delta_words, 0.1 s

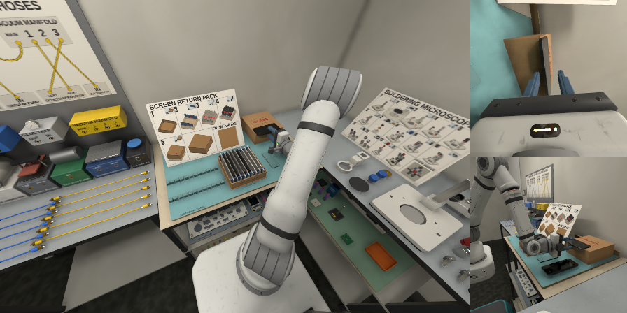R 187 517 672, -38 12 92, -5 -99 11, 37. Base. Head -23 46. Camera 612, 0 72 69, 100 0 0

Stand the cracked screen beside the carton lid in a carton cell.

R left 3 down 1 away 7 tipaway 0
